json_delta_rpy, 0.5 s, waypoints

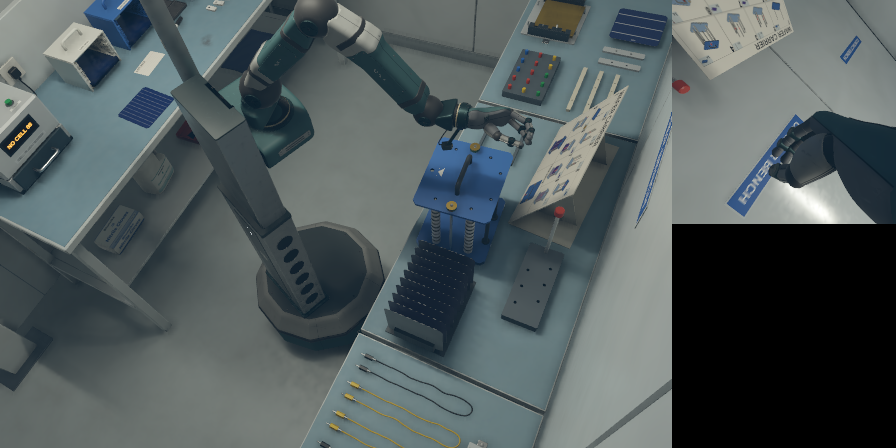R 401 -607 485, -9 -100 0, 100 -9 0, 10, tips 15 35 124, 24 59 126, 6 60 125. Base. Camera -335 -1096 1564, 22 49 -85, 77 -62 -16

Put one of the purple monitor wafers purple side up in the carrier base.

{"arm": {"position": {"x": -0.6, "y": 0.0, "z": 0.2}, "rotation": {"roll": 0.0, "pitch": -0.1, "yaw": 0.1}, "index": {"index_x": -0.4, "index_y": -0.9, "index_z": -0.6}, "middle": {"middle_x": 0.0, "middle_y": 0.6, "middle_z": -0.5}}, "base": {"forward": -141.9, "left": -10.4, "turn_left": 8.5}}
